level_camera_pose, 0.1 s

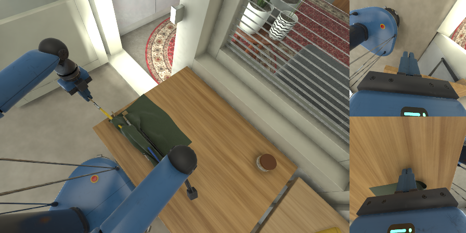R 54 660 99, -2 100 3, -76 0 -65, 2. L -298 647 386, 12 99 -9, 61 0 79, 4. Base. Camera 679, 9 90 43, 100 -9 0
R514665275498600503424500435002 L426662347512599491561500579004 B500500500

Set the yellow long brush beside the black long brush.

R514665275498600503424500435000 L424661348511599491561500579000
